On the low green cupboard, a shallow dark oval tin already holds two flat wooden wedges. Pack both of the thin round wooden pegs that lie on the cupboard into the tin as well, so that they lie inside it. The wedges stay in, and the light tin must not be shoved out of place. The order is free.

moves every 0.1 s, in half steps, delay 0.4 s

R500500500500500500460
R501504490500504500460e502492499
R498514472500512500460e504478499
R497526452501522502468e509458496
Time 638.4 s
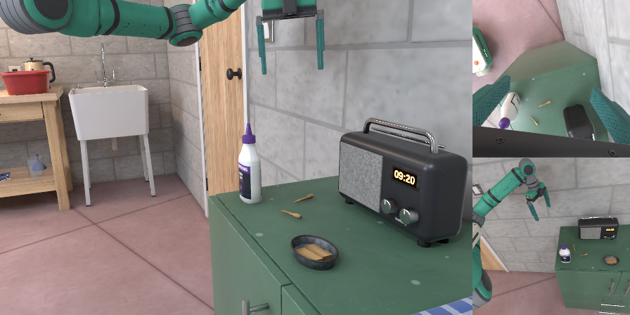C515 R531512505505600494600494494128e456479563

R497538435501532502500e517444489
R497548427501536502500e526460481
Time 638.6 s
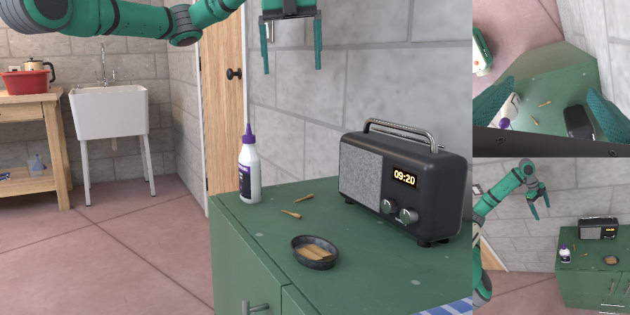C515 R531512505505600494600494494101e456479563

R496552428501536502500e532496472
R496556428501536502500
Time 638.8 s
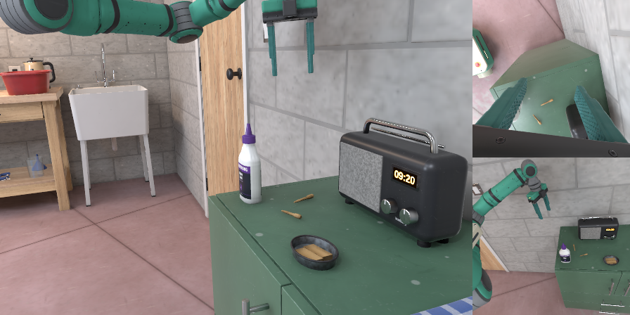C515 R531514501505600494599495488062e457476563

R496562428501534502500
R495568431503534501500
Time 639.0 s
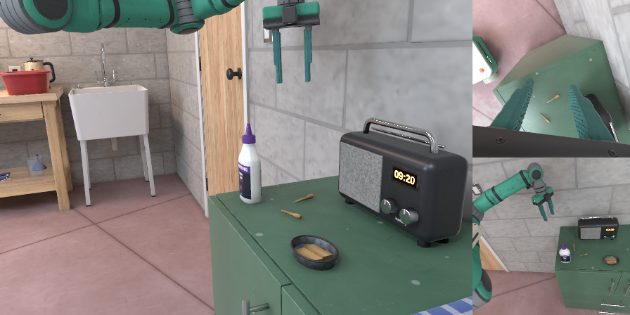C515 R531520491502600495596496472057e460469561

R497572435503534501500e534534461
R498574436502534499500e531534460
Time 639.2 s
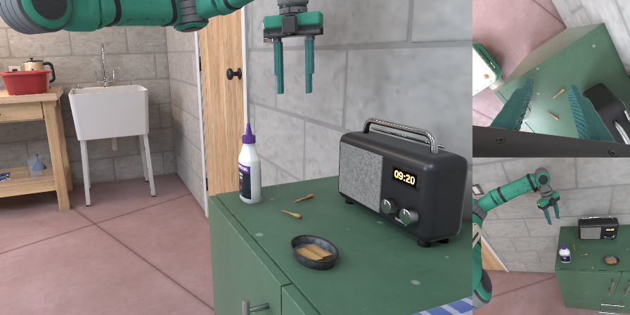C515 R531525486501600495592497462057e462469559

R498578439500532500500e528538460
R497582442500532500500e526542459
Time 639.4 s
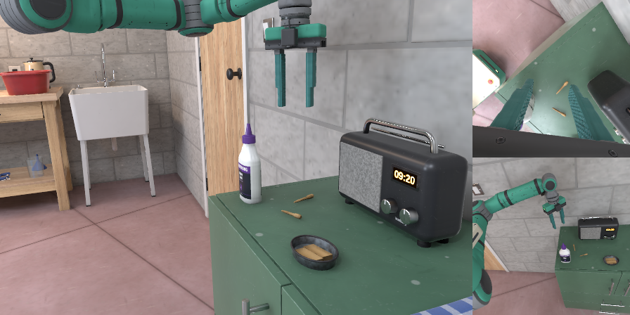C515 R530532478500600496587498450057e466473555

R498588446503532501500e524544460
R497578456502526499500e518538466
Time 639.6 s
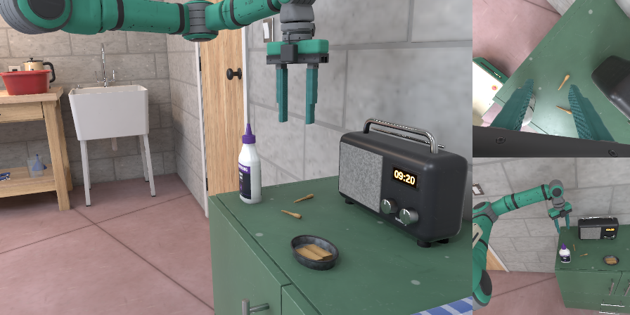C515 R530540471499600497579499439057e470477550

R500554471502518499500
R500528486500510500500
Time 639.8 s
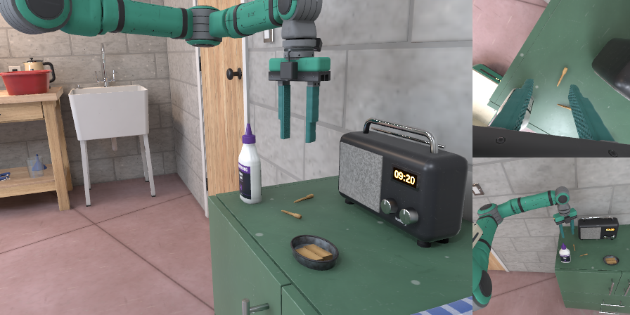C515 R529549464498600498571499430057e474481546

R501510494
hold
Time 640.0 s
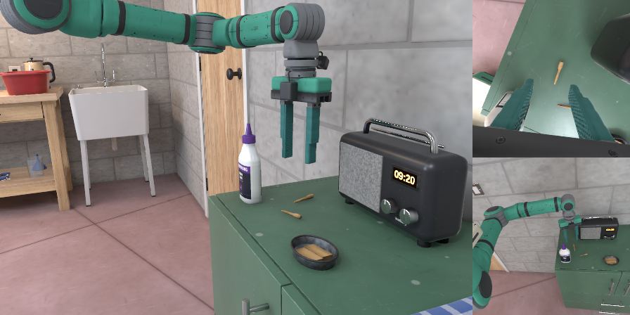C515 R529559458498600499562501422057e477486541

R500498500499500498500
hold
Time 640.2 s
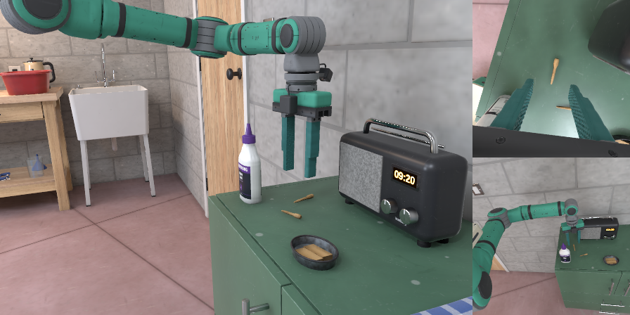C515 R529564456498600500557501418057e478489538

R500500500500500500472
R503514501499502503500
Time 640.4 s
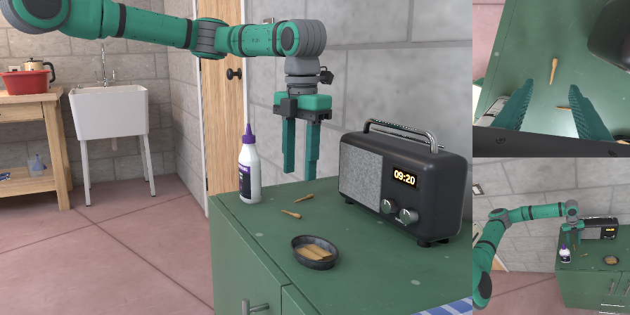C515 R529564456498600499557501418057e478490537

R503534501496506505500
R503550501494508506500
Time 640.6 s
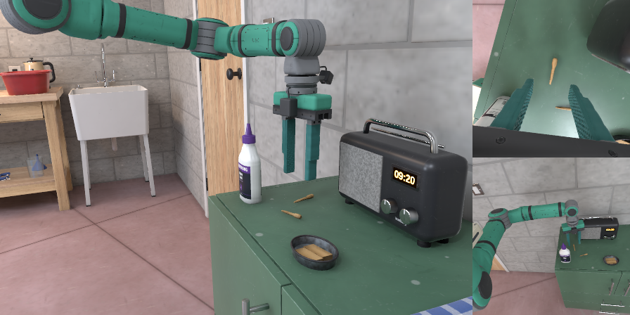C515 R529564456499600499557500418057e478490538

R504556507496504505500e495528496
R504548509
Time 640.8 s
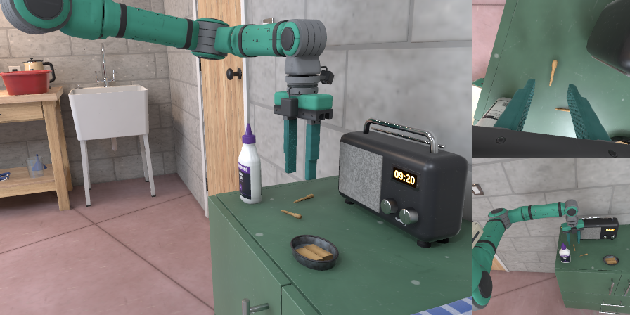C515 R530565456498600499557500418036e478490538

R503530508
R502516503
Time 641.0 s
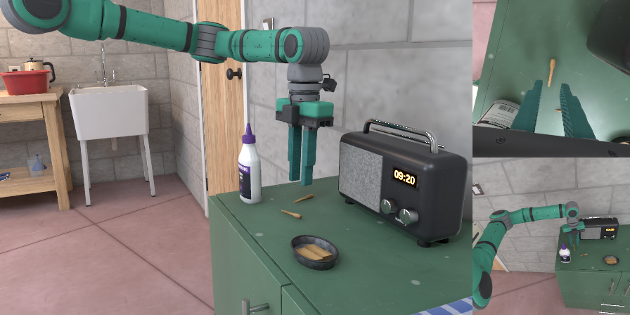C515 R530571455495600497553500415029e478494536

R502510499
R498504494
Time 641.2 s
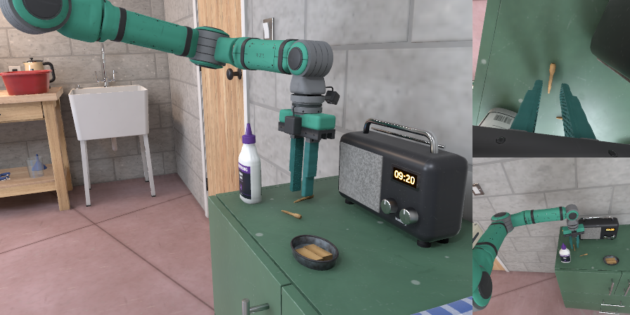C515 R530576456494600496553500415029e478496536

R499500496
hold
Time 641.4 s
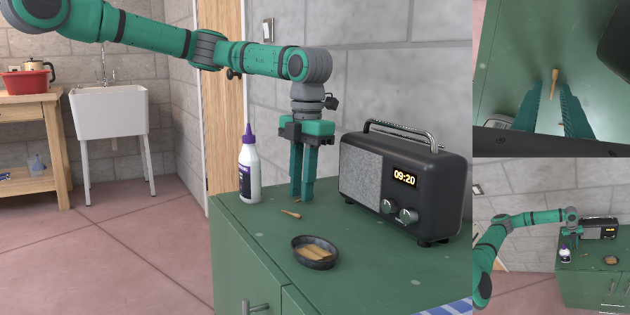C515 R530578457494600496554500416029e477497537

R503500501500500500472
hold
